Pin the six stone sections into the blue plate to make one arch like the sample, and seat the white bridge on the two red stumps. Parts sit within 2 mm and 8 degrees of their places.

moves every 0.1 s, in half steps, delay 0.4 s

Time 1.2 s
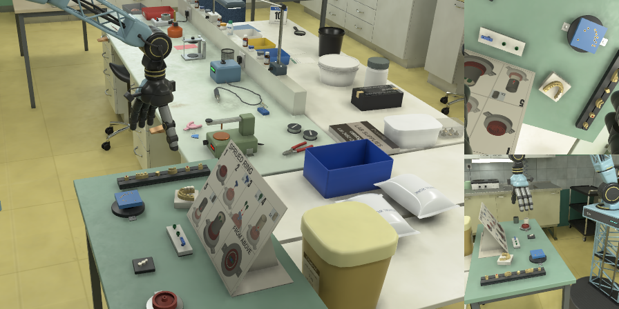C528 R446699653500600500439500579152t500408676i530590678m500590678r470590678e354576609

hold
Ri500503499r500503499
Ri500513494r500513494
Ri500520490r500520490
Ri500528483r500528483
Ri500522485r500522485
Ri500512491r500512491
Ri500506495r500506495
Ri500503497r500503497
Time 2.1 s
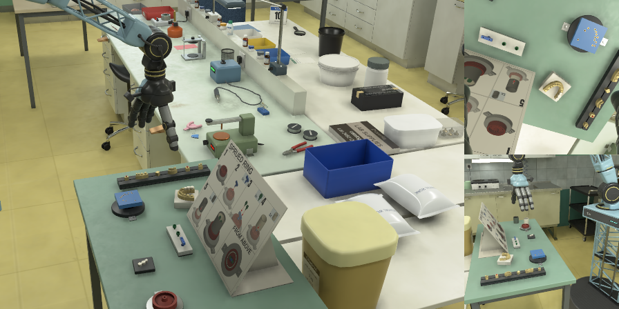C528 R446699653500600500439500579152t500408676i530606671m500590678r470606671e354576609

hold
R500510503500502500500t500504500i500502498m500497500r500502498
R500524506500506500500t500507500m500493500
R501546510500508500500t500510500m500490500
R501562516500508500500t500510500m500490500
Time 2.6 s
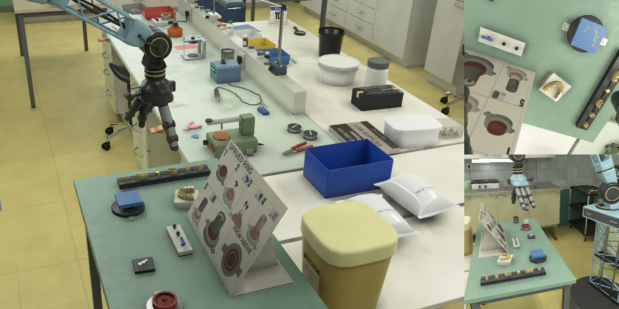C528 R446699653500600500439500579152t500407676i530622659m500590678r470622659e354576609

R499578523500508500500t500510499m500490499
R501588530500508500500t500508499m500490499
R502594537500508500500t500507500m500489500
R503592544500508500500t500506500m500489500
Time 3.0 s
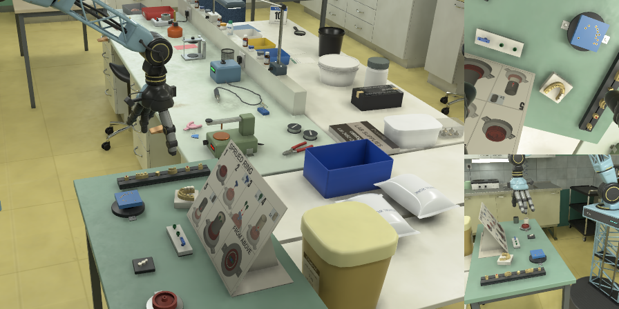C528 R446705654500600500442500581142t500416676i530622660m500581679r470622660e356577610

R503588550501508499500t500507500m500489500
R503582555500508497500t500507500m500489500
R504578562500508497500t500508500m500489500
R505572572501508499500t500508500m500489500
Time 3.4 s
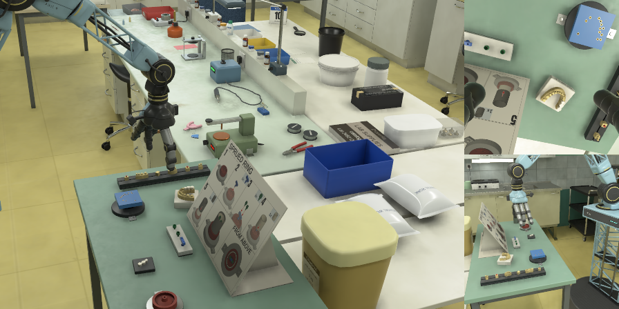C528 R446723661499600500447500585119t500425676i530622660m500568678r470622660e366582614

R504566576500510500500t500509500m500488500
R505560581500508500500t500509499m500488500
R503552588501508499500t500509499m500488500
R506544591501508499500t500509500m500488500
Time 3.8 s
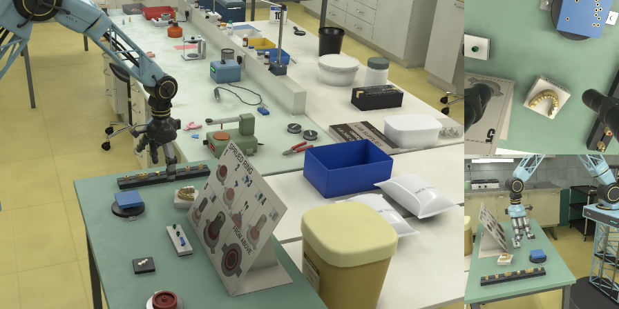C528 R447740672500600500452500588098t500433676i530622660m500555678r470622660e377591623

R506532594500508497500t500509500m500488500
R507518598500508497500t500510500m500488500
R506510602501508499500t500511500m500488500
R507508601501508499500t500512500m500494500
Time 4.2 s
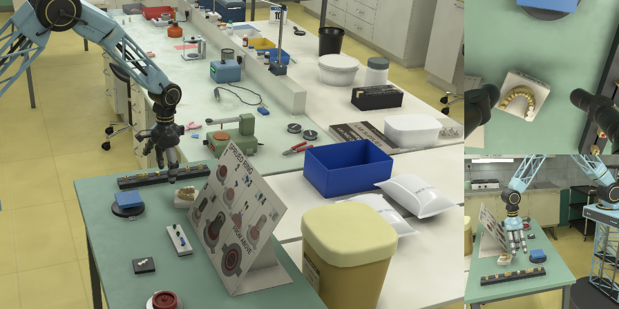C528 R448751689499600500458500591074t500443676i530622660m500541678r470622660e385600635

R506516594500508500500t500512500m500495500
R505524584501508499500t500512500m500496500
R504530560501510499500t500512500
R503534533501508499500t500512500m500498500
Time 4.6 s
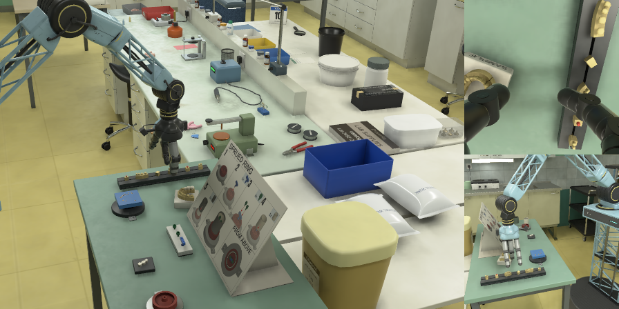C528 R450755706500600500462500593052t500452676i530622660m500528678r470622660e388609647

R501528513501506499500t500502500m500495499
R498518504t500508497i500499500m500485494r500499500
Rt500502500i500503497m500501500r500503497
R499502499500500500500t500504500
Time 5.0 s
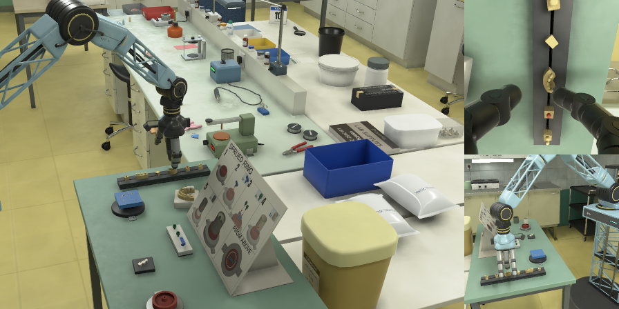C528 R451760724500600500469500595031t500467676i530622660m500522678r470622660e389617658

Rt500502501
Rt500504499i500503497m500494498r500503497
Rt500510496i500499501m500481493r500499501
R500500500t500500501i500504496m500499500r500504496
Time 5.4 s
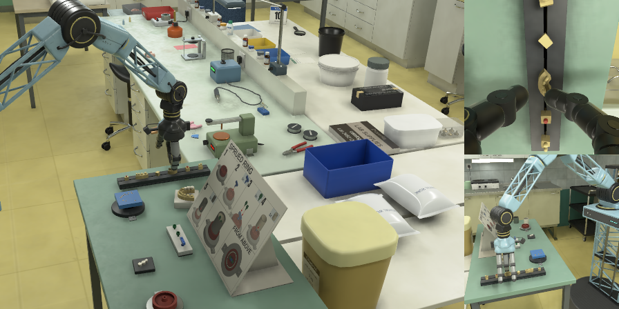C528 R451763725500600500471500596019t500474675i530619662m500516676r470619662e390620660

R498502504t500499502i500505496m500508503r500505496
R497504508500498500500t500496502
R497508506i500505496r500505496
R499510501i500502498r500502498
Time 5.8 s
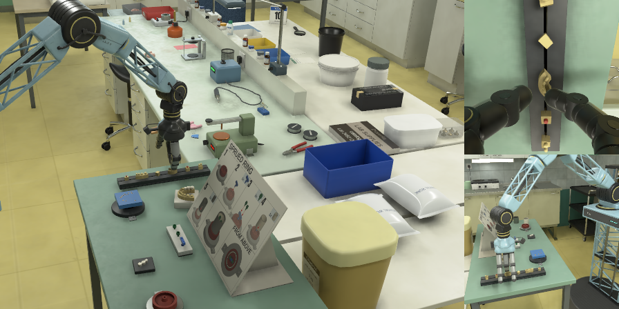C528 R451763725500600500471500596007t500479674i530619662m500510674r470619662e390620660

R501512499
R500512500i500501499m500501500r500501499
R500512500
R500510500i500503497r500503497
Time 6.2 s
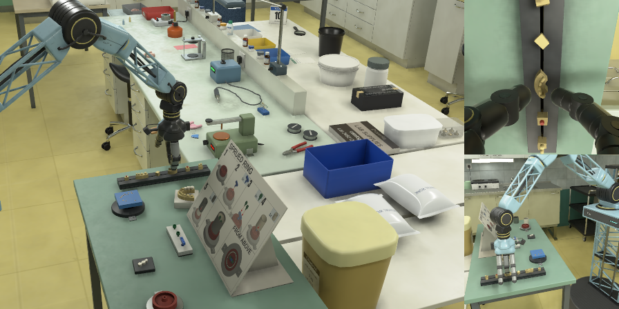C528 R450765726500600500470500595021t500476676i530625657m500521678r470625657e390621661

R500510500
R500510500
R500512500r500503497
R500512500
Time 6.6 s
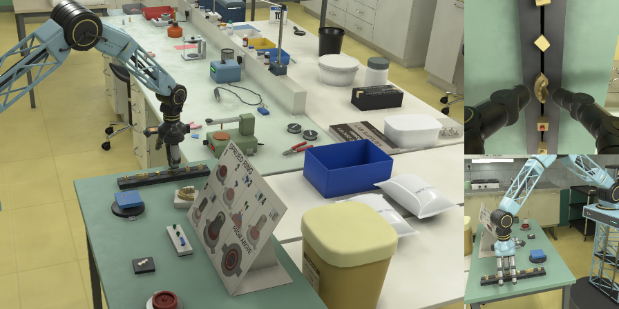C528 R450767726500600500470500595022t500476676i530623659m500522678r470623659e391622662

R499510499
R499506499
hold
R500502500
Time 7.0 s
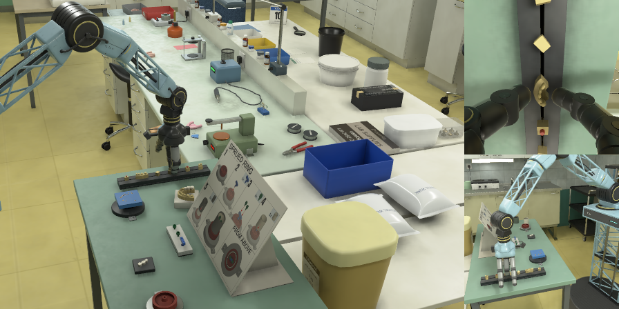C528 R450769726500600500470500595023t500476676i530622659m500522678r470622659e391624662

R500504500
R500504500
R500500500
hold
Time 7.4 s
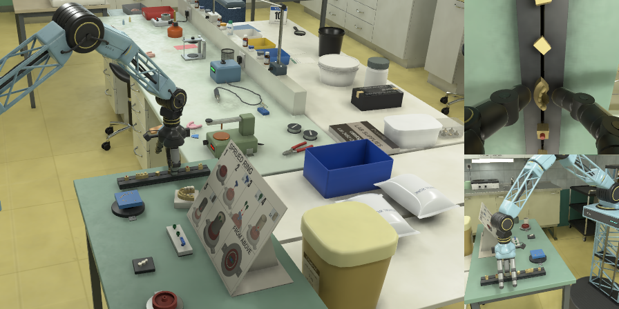C528 R450770726500600500470500595023t500476676i530622659m500522678r470622659e392624663

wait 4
R500498497
hold
R500498497
hold
hold
Rt500503500i500503498m500497500r500502498
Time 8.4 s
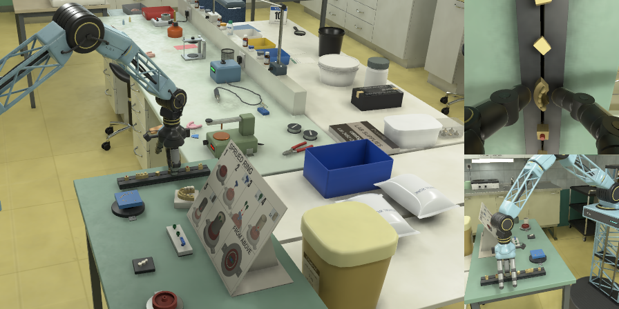C528 R450771726500600500470500595023t500476676i530622659m500522678r470622659e392624663

Rt500504500m500495500
Rt500504500
Rt500504500m500495500r500503497
Rt500504500m500495500
Rt500504500m500495500
Rt500501500m500497499
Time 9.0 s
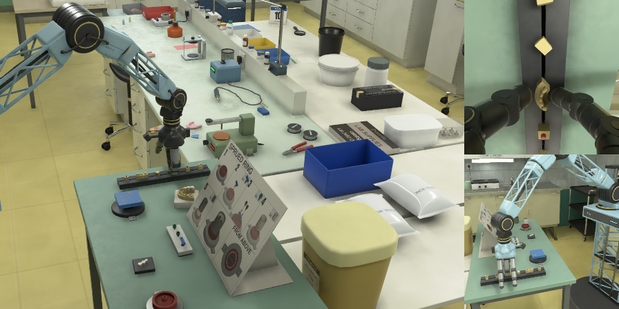C528 R450770725500600500470500595019t500478676i530623658m500520678r470621660e392624662

Rt500503498i500494505m500494497r500501499
Ri500493506r500498502
Rt500505499i500492506m500493498r500496503
Rt500505499i500492506r500496503
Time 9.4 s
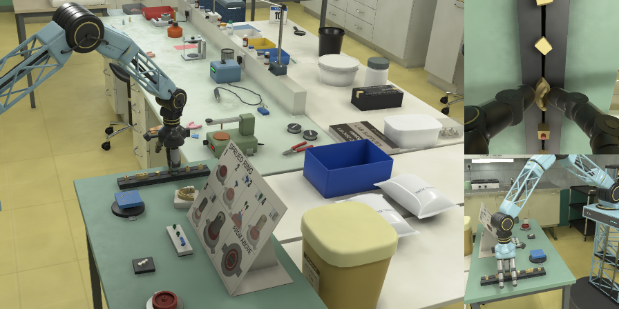C528 R450770725500600500470500595012t500481676i530625657m500516679r470621661e392624662

Ri500492506
Ri500493505r500495503
Ri500493505r500495503
Ri500494504r500495503
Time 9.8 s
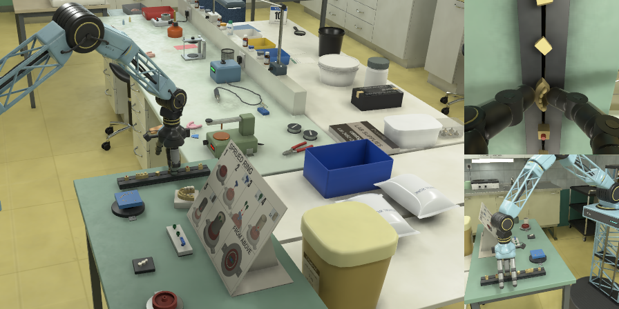C528 R450770725500600500470500595011t500481676i530617663m500515678r470617664e392624662

R500498500r500494504
R500494500
R500486500500502500500
R500474500500512500500
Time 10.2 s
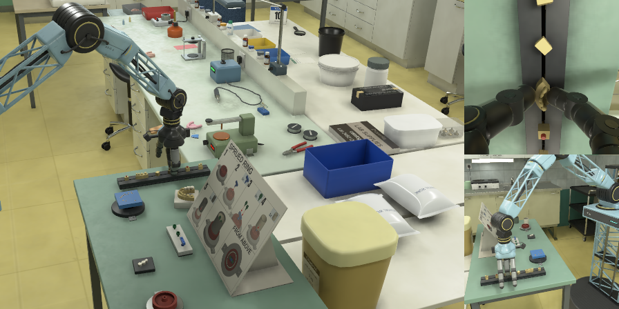C528 R450770725500600500470500595010t500481676i530609669m500515678r470611667e392624662

R499464496500522500500
R492448488500534500500
R482438476500542500500
R466438452500546500500
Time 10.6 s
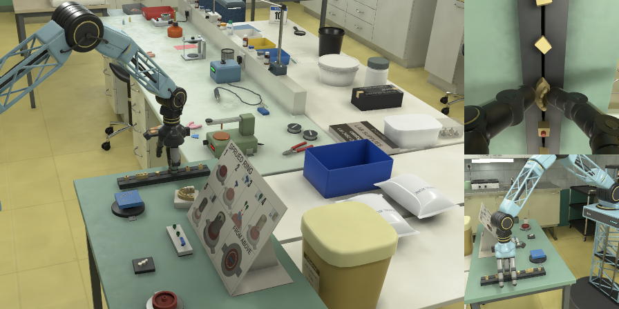C528 R450769725500600500471500596010t500481676i530606671m500515678r470606671e392624662

R452452430499546501500
R443468417499546501500
R440480414500546503500
R439490412500546503500
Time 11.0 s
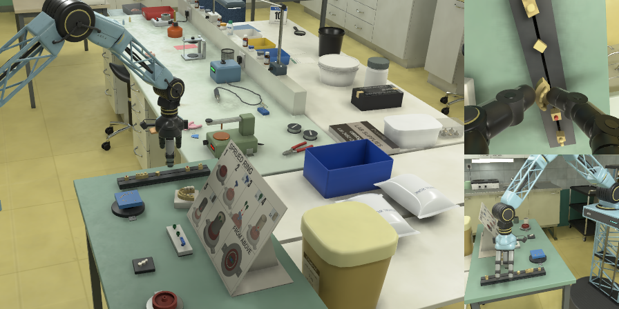C528 R448758722500600500495500600010t500481676i530606671m500515678r470606671e386616661

R440496411499546501500
R439498409499546501500
R439500412499546501500
R439502409499546501500
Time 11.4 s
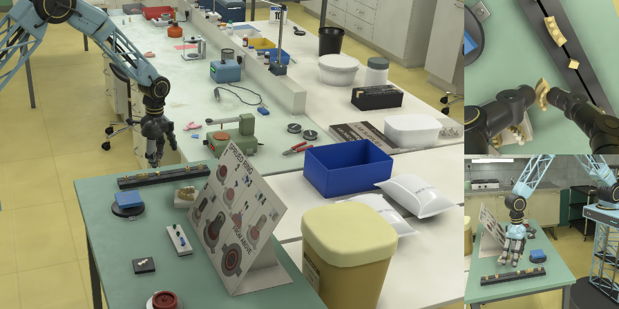C528 R437752706500600501528499596010t500481676i530606671m500515678r470606671e376602654

R440506414499546501500
R444508421500546500500
R455512432500546500500
R470520454499540501500
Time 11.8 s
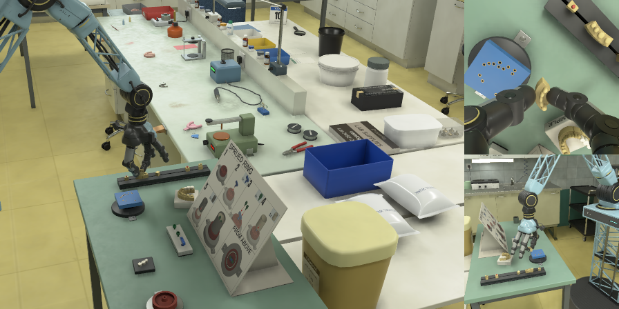C528 R424752688500600501557499582010t500481676i530606671m500515678r470606671e368593648

R482526476499532501500
R492524491499518501500
R496518496
hold
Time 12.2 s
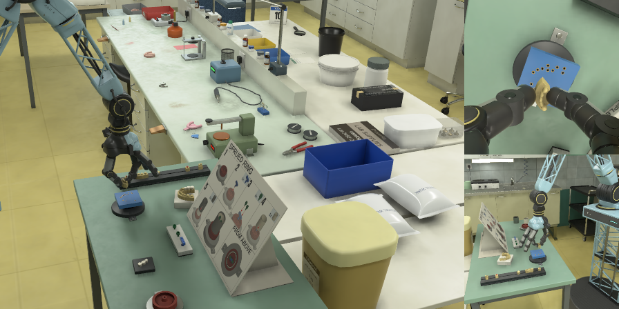C528 R414754673500600501580499560010t500481676i530606671m500515678r470606671e361587644

R500504500
hold
hold
R501500501
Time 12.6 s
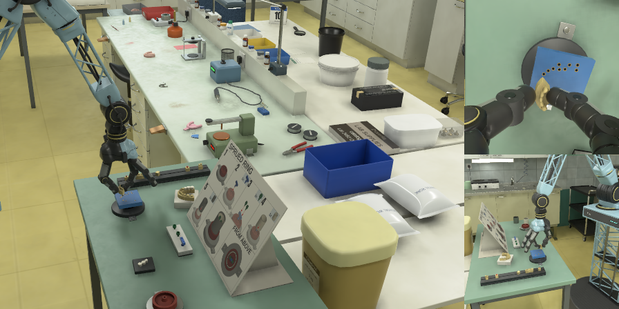C528 R412759671500600501586500550010t500481676i530606671m500515678r470606671e363588645

R500502503499500501500
hold
R499506501
R500508500
R500510500
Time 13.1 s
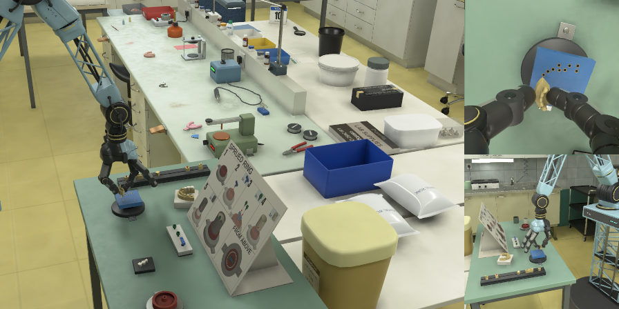C528 R412759671500600501586500551010t500481676i530606671m500515678r470606671e363589646

R500508500
R500508500
R500506500
R500506500
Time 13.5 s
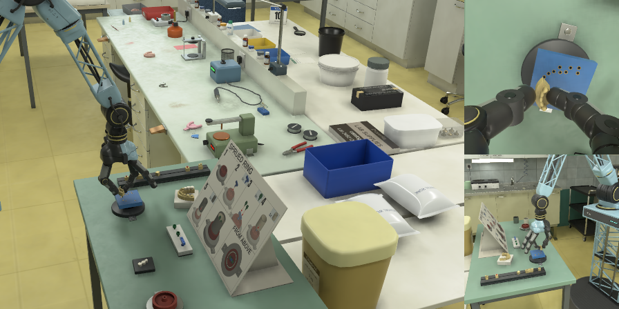C528 R412760671499600500586501550010t500481676i530606671m500515678r470606671e364589647

R500504500
R500504500
R500506500
R500508500
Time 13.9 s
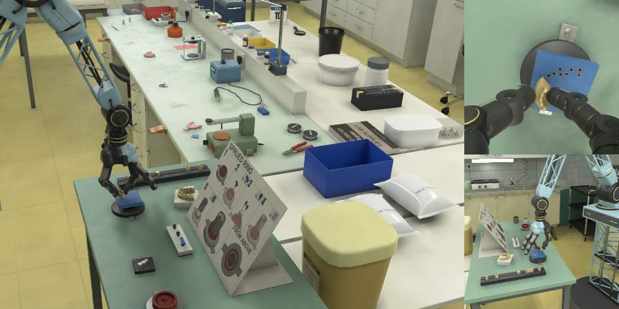C528 R412762671499600500586501550010t500481676i530606671m500515678r470606671e365590647

R500510500
R500508500
R500508500
R500506500
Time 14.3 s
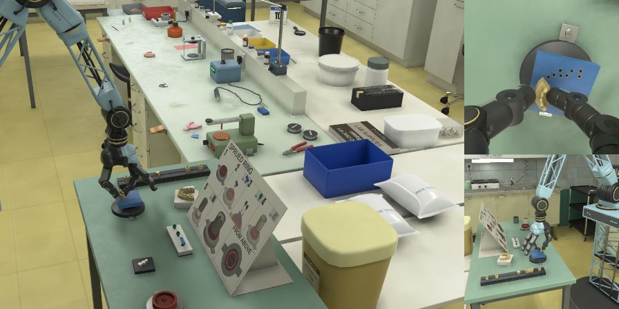C528 R412763671499600500586501550010t500481676i530606671m500515678r470606671e366591648

R500506500
R500504500
hold
R500500500
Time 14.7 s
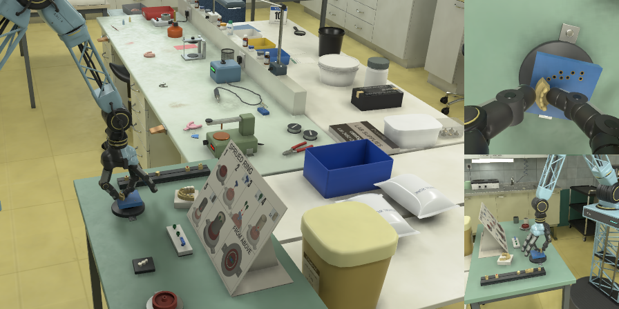C528 R412765671499600500586501550010t500481676i530606671m500515678r470606671e367592648

hold
hold
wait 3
Rt500502500m500496499
Rt500500499m500499500
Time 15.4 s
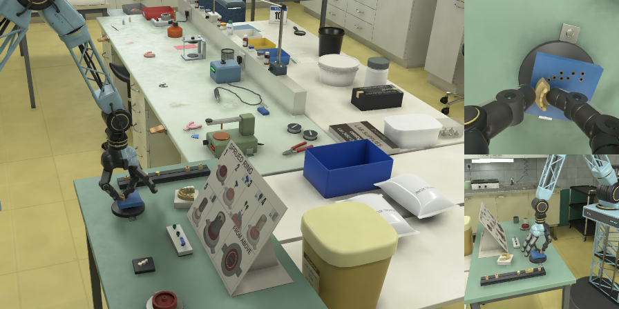C528 R412765671499600500586501550011t500481676i530606671m500515679r470606671e367592649

Rt500499500m500501500
hold
Rt500499500m500501500
Rt500498500m500502500
Rt500495500m500505500
Rm500506500
Rt500498500
Rm500504500
R500492500
R500476500
R507460507500494500500i500506496m500499500r500506496
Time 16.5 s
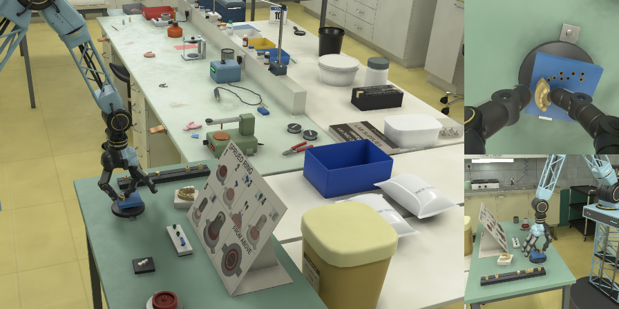C528 R412765671499600500586501550021t500476676i530606671m500521678r470606671e367593649

R519452520500484500500i500512492r500512492
R540458539500472500500i500515489r500514490
R559472559499462501500i500512491m500499500r500512491
R572484573499458501500i500508494r500508494
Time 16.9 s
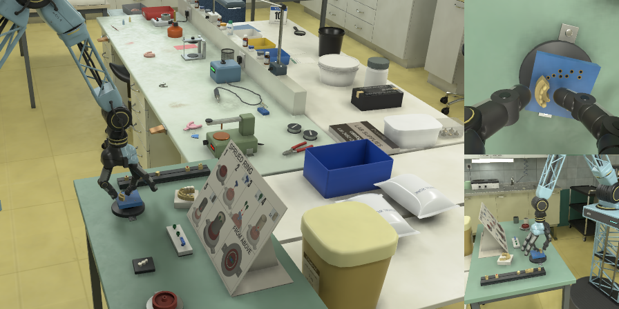C528 R412762671499600500586501551024t500476676i530606671m500523679r470606671e366591648

R576494580500458500500r500505496
R576496580501458499500i500502498
R576498577501456499500i500502498
R577500578501456499500r500501499
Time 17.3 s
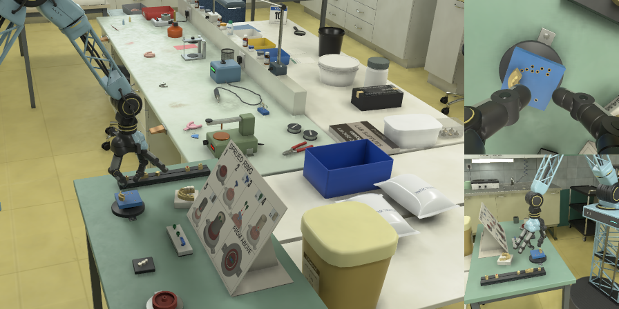C528 R421755680499600500574501568022t500476676i530621660m500522678r470621660e365590647

R576502577501458499500
R576502580501458499500
R574502578501458499500
R577502578501458499500
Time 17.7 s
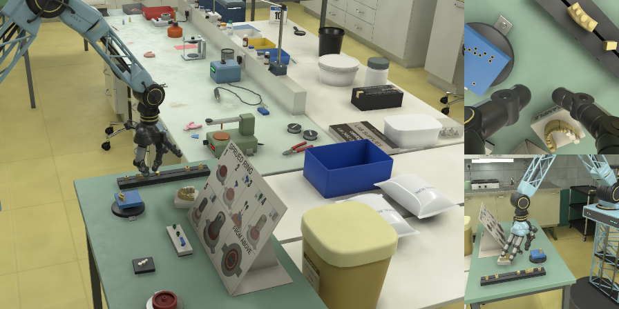C528 R436754696499600499550501586022t500476676i530622659m500522678r470624658e373598651

R576502577501456499500
R576504577501456499500
R576510577501458499500
R570520571501458499500
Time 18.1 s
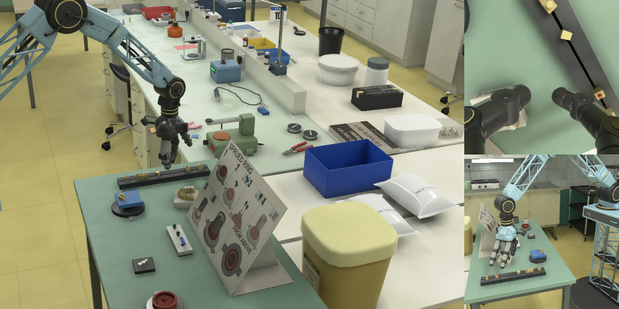C528 R452754712499600499522501597022t500476676i530622659m500522678r470625657e383609656

R559530562501458499500
R541536543503460497500
R523538525503466497500
R508530509501476499500
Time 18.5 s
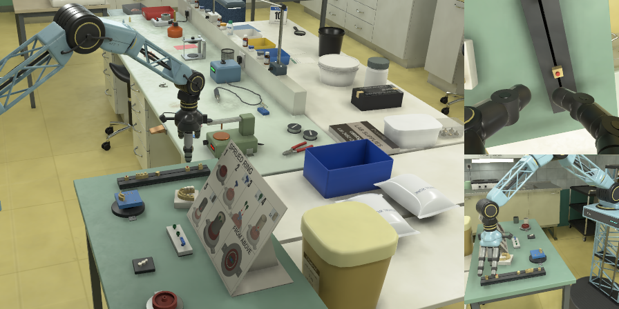C528 R467755727499600499492501600022t500476676i530622659m500522678r470625657e393624661

R501520501501488499500
R500508500
hold
R500500500
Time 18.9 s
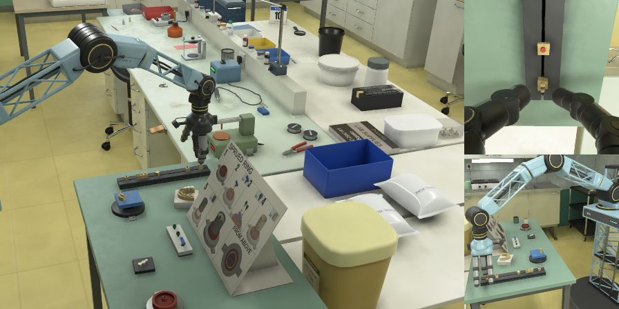C528 R475762735500600499467500594022t500476676i530622659m500522678r470625657e400639665

hold
hold
R501502499500498500500
R503504500500496500500
R504506502500494500500
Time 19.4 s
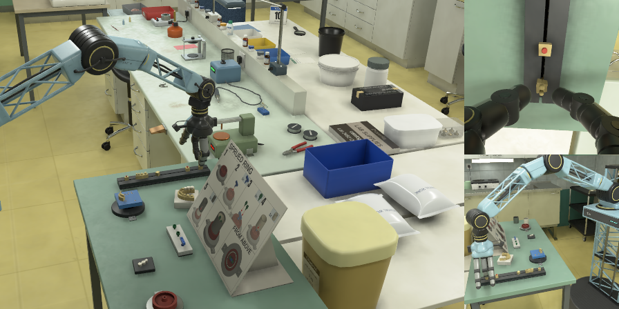C528 R475764735500600500464500593022t500476676i530622659m500522678r470625657e401641665

R503508503
R500510500
R500510500
R500508500
R500508500
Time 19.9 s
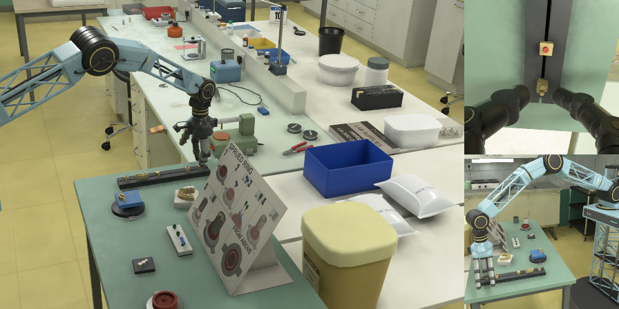C528 R475765735500600500462500592022t500476676i530622659m500522678r470625657e401642665

R499510499
R500510500
R500510500
R500510500
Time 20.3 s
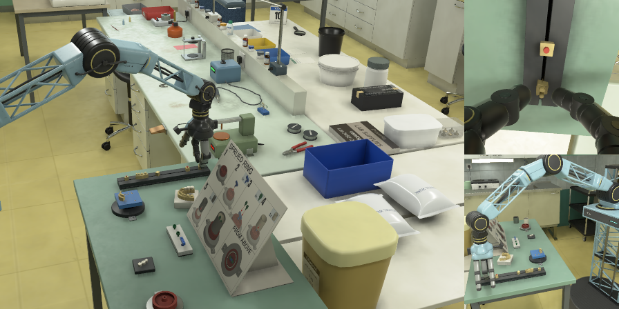C528 R475767735500600500461500592022t500476676i530622659m500522678r470625657e402643665

R499508499
R500506500
R500504500
hold
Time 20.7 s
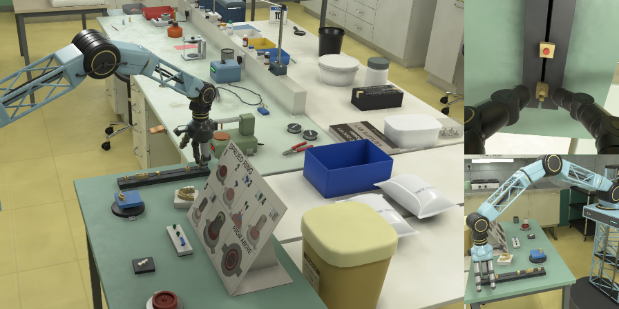C528 R475769735500600500461500592022t500476676i530622659m500522678r470625657e402644665

hold
hold
Rt500504500m500496500
Rt500505500m500494500
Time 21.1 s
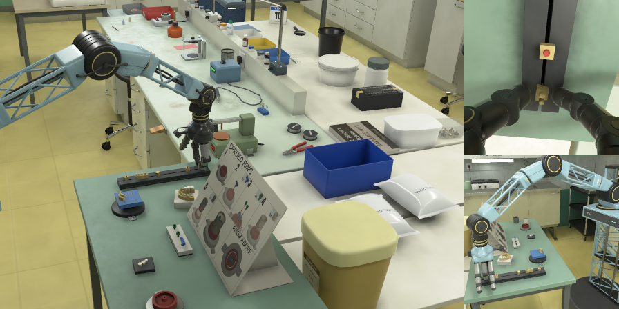C528 R475770735500600500461500592022t500476676i530622659m500522678r470625657e402645666

Rt500505500m500494500
Rt500505500m500494500
Rt500505500m500494500
Rt500501500m500498499
Rt500503499i500501499m500493497r500498502
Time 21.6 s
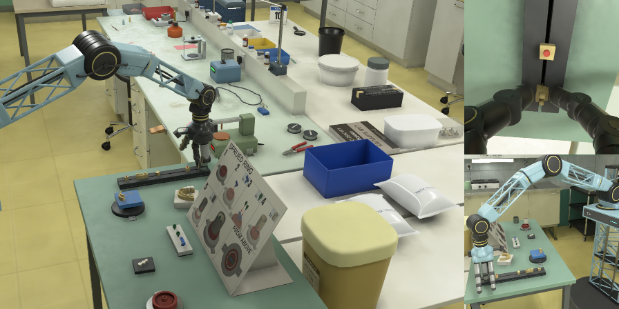C528 R475770735500600500461500592015t500479676i530622659m500518679r470625657e402645666

Rt500503498i500497502m500492496r500494505
Rt500505498i500495504m500492497r500493506
Ri500495504r500493506
Rr500492506
